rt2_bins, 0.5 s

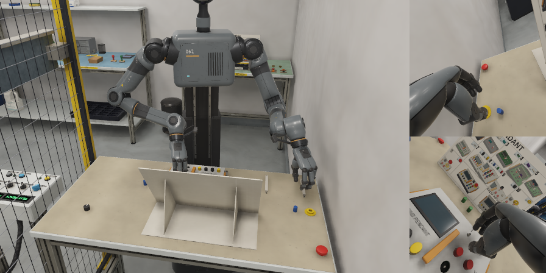R 375 -121 73, 0 0 -100, 100 4 0, 25, tips 17 26 124, 25 67 125, 6 68 124, -13 40 67. L 595 326 140, 0 0 -100, -97 -26 0, 35, tips 17 -21 123, 26 -72 125, 6 -72 125, -13 -40 66. Camera 1590 -120 863, -89 7 -45, 8 100 0

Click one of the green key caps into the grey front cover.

0 188 152 124 127 129 145 169 128 125 128 128 130 128 128 130 128 128 128 128 128 128 128 128 128 128 163 128 128 128 128 128 128 128 128 128 128 128 128
